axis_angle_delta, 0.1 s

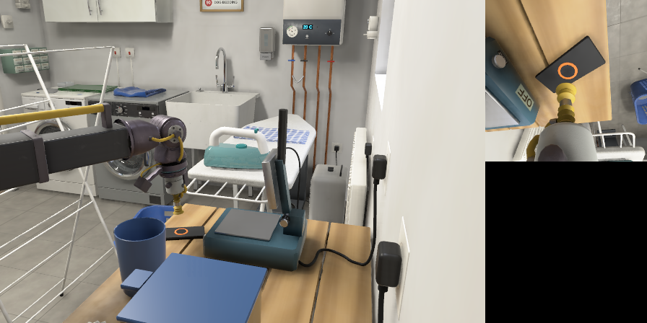R 696 -413 60, 4 -8 -100, 5 100 -8, 40. Camera -76 -790 467, 91 26 -32, 28 -96 0

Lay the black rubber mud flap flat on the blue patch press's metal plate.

position: 0.1 -0.1 -1.5; rotation: -0.32 -0.04 0.95 0.1
